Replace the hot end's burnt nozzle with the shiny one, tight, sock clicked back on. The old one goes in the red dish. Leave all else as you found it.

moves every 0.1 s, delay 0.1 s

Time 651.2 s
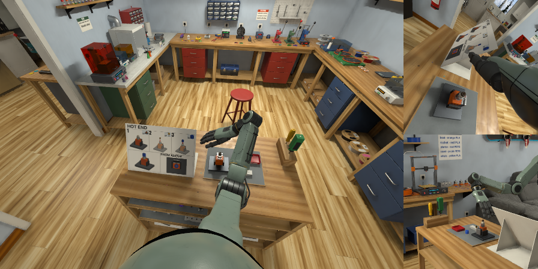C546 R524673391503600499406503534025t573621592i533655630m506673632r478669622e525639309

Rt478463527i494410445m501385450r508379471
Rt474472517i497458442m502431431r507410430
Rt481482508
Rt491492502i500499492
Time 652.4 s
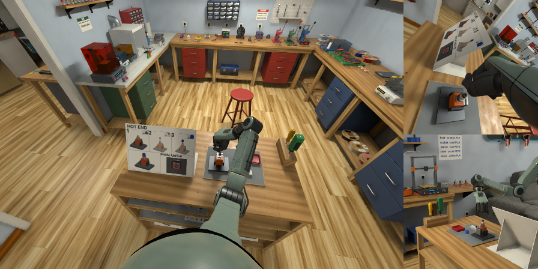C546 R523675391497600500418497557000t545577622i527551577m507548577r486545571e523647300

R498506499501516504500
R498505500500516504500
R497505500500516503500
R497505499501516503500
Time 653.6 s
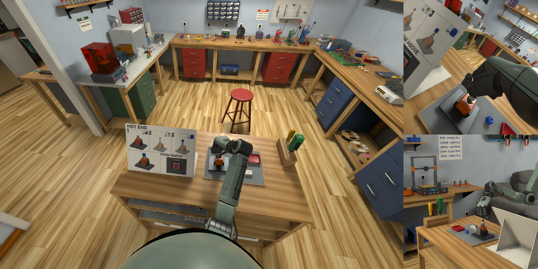C546 R520683391482598509480487597000t545577622i527551577m507548577r486545571e511662278

R496505499501516504500
R496505499501515503500
R498504499501509501500
hold
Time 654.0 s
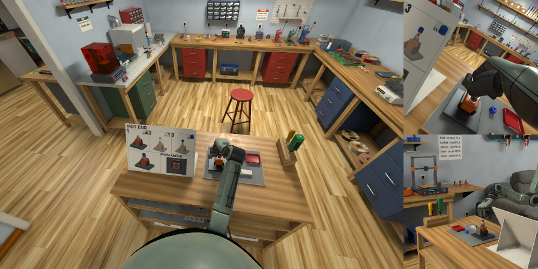C546 R518685390480597515504486599000t545577622i527551577m507548577r486545571e508665272

R500500500500500500500
hold
R500500501
R500502503505502497500
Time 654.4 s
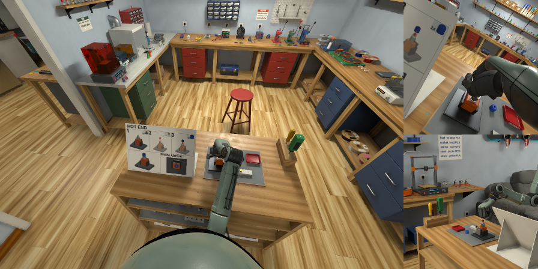C546 R518685390480597515505485599000t545577622i527551577m507548577r486545571e507665272

R501505505510503494500
R501506505511504492500
R501505505512504492500
R501505506512504492500
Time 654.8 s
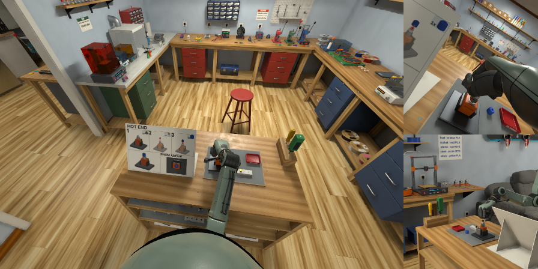C546 R519687393490595529507472596000t545577622i527551577m507548577r486545571e504667265

R501506506511504493500
R500506503507502496500
R500505500503501498500
R500506500
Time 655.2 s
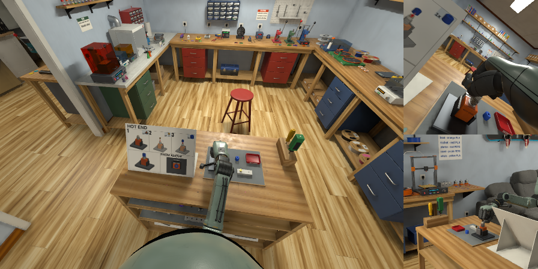C546 R520689395499591541508459591000t545577622i527551577m507548577r486545571e502669261

R500506500
R500504500
hold
hold
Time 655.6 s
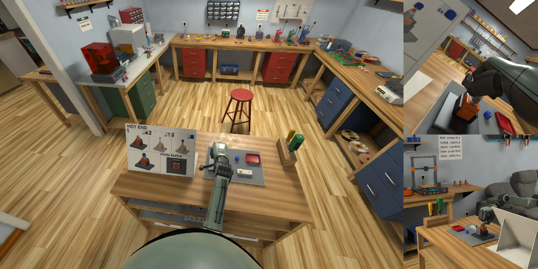C546 R520691395499591542509458591000t545577622i527551577m507548577r486545571e502669260

R500502500
R500503500
R500505500
R500506500
R500508500
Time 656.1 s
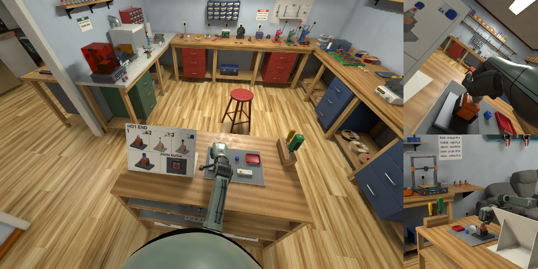C546 R520691395500591542508458590000t545577622i527551577m507549576r486545571e502669260

R500509500m500499501
R500510500
R500512500
Rm500498502
Rm500498503
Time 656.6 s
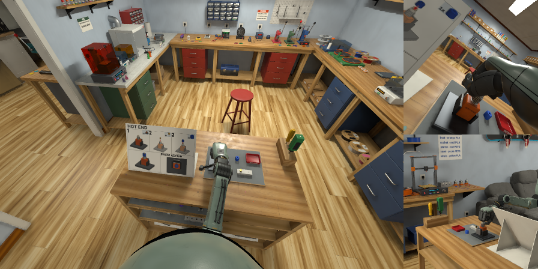C546 R520691396501591542508458590000t545577622i527551577m507549575r486545571e502669261

hold
R500512499
Rm500498503
R500514499m500498504
R500515499
R500517499
R500519500m500498504
R500521500
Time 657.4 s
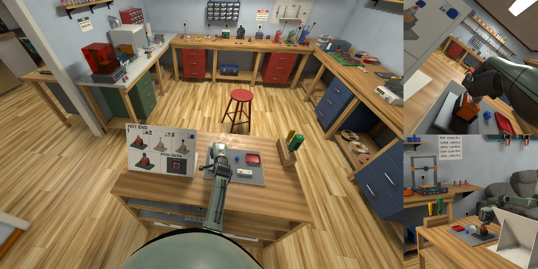C546 R520691397501590543508457590000t545577622i527551577m507548576r486545571e502669262

R500522499
R500524499
R500525499m500498505
R500525499
hold
Rm500497506
hold
R500526499499498503500
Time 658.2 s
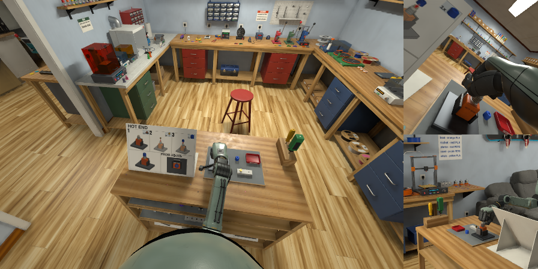C546 R520692397502590543508457590000t545577622i527551577m507549575r486545571e502669262

R500526498499492503500m499497507
R499526496498486504500
R499526495498482504500
R500526495498480503500m500496507
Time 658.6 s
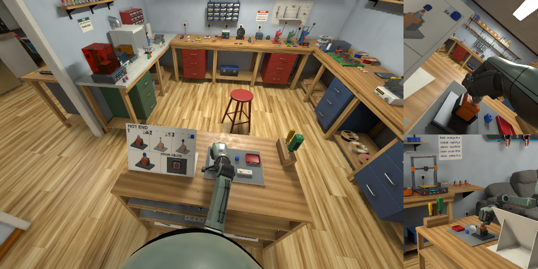C546 R520692396496591542495458590000t545577622i527551577m507549575r486545571e505668264

R501525495498480503500
R501525496499480504500
R502524496499480505500
R502524496498480505500
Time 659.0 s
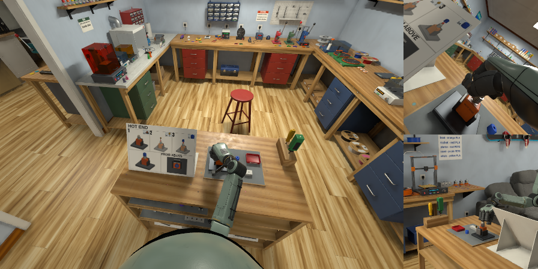C546 R519692394486591539469458585000t545577622i527551577m507548576r486545570e510666270

R502524497498486505500m499496506
R502524499m499496505
Rr501501501
hold
